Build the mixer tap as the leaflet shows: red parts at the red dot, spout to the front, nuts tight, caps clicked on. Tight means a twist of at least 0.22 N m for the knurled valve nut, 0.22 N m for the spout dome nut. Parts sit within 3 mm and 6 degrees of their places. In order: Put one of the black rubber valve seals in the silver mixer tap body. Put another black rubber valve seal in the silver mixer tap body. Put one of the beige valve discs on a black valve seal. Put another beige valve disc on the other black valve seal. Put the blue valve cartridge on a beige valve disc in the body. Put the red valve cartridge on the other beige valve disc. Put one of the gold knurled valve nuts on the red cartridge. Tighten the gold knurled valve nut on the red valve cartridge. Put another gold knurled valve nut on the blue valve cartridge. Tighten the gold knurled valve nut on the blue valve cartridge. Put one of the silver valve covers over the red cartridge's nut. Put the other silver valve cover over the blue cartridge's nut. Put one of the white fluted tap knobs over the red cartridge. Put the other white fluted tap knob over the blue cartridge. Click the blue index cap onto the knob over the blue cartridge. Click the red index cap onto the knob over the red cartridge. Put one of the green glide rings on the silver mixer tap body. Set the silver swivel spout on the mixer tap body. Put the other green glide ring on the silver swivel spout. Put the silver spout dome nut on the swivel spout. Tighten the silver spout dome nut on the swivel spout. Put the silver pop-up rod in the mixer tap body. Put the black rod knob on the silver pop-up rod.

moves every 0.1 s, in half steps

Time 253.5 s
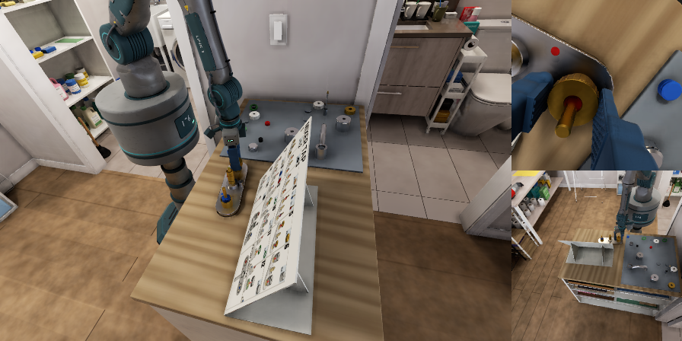C544 R469646411499600500499500600042e445492429

R506498504500538500500
R506498504500538500500
R506498503500538498500
R505496505500536498500
R505496503502536500500
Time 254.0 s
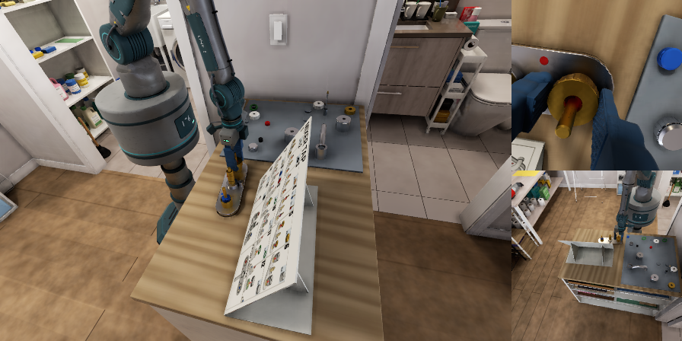C544 R471646410500600500532500595042e445492429

R505498503502538499500
R505498502500538500500
R505498502500538500500
R505498502500538500500
R506498501500536500500
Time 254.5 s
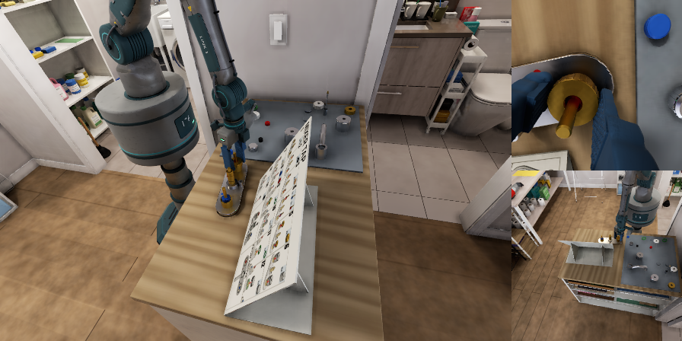C544 R472646410499600500560500580042e446493429

R506498501500536500500
R506498500499538498500
R506498500499538499500
R506498500500538500500
R506498499501538498500
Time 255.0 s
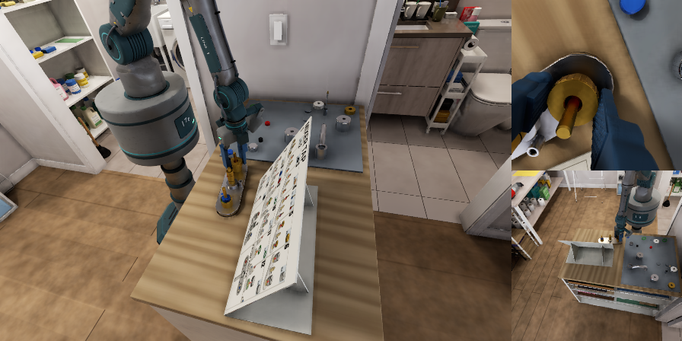C544 R474646408499600501585500552043e446493429

R506498499501536498500
R504498500500528500500
R504498502500518500500
R503498503499512497500
R503498503499512497500
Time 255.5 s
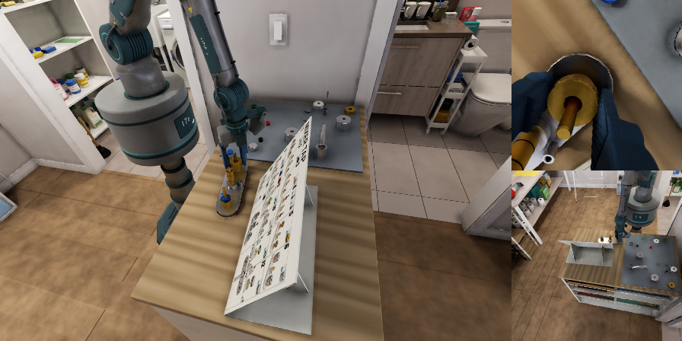C544 R474646407500600500594500535043e446493428

R504498501500512500500
R504498501500514500500
R504498501501514498500
R504498501501512498500
R504498501501512498500
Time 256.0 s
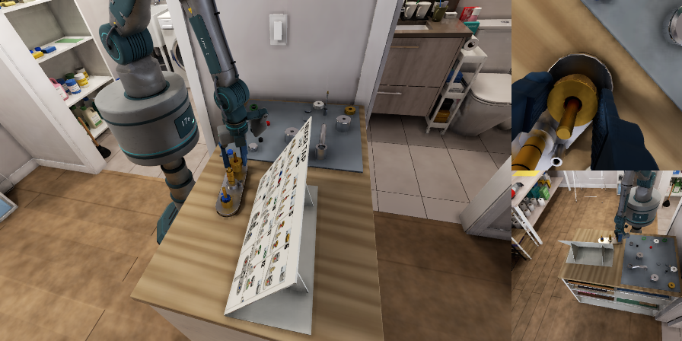C544 R474646407500600501597500523043e446494428

R504498501500512500500
R504498501500512500500
R504498501500514498500
R504496499498524498500
R505496497498532498500
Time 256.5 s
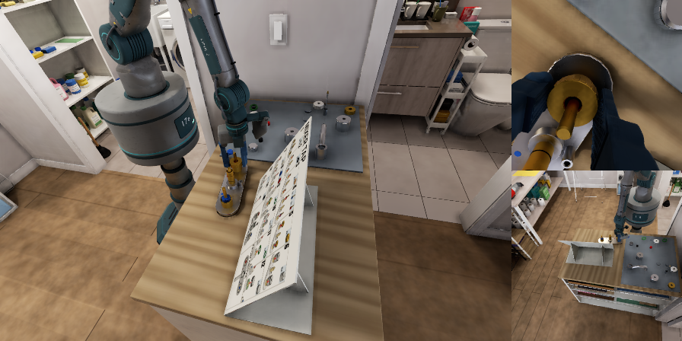C544 R474646406500600501600500506043e446494428

R504496496500536498500
R502498496500536500500
R502498496500528500500
R502496498498518498500
R502496500498514498500
